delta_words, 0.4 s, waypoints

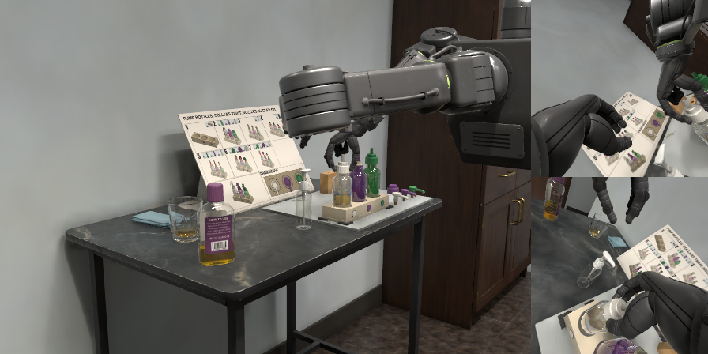R 191 255 1354, 1 100 -1, -97 1 24, 27, tips 11 19 104, 20 58 105, 5 59 105, -8 35 48, -18 35 43. L 84 174 1281, -8 77 64, 9 64 -76, 14, tips 13 -26 105, 17 -53 105, 4 -53 106, -11 -53 102, -23 -55 92. Base. Camera 397, 0 20 98, 100 1 0

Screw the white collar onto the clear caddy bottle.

R left 1 down 3 tipaway 1 cw 41 tipleft 1 close 17t506542479i497477491m499478490r499501500l500501500 L left 1 near 1 tipaway 0t500500500i500500500m500500500l500500500 B500500500
